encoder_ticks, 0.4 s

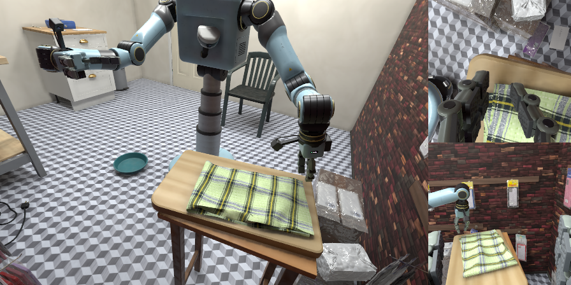R joints 59 -3 44 93 -87 99, 654 20 1041, 0 100 9, 100 0 -1, 104. L joints 27 42 75 26 -111 99, 427 589 775, -20 19 -96, 91 40 -11, 24. Torso joints 376. Camera 996 544 1174, -75 -38 -54, -49 87 7
2716,2012,2549,3102,1060,3172,104,2354,2529,2905,2342,789,3175,24,376

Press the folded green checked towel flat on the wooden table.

2716,2012,2549,3102,1060,3172,104,2292,2532,2999,2303,824,3050,24,376
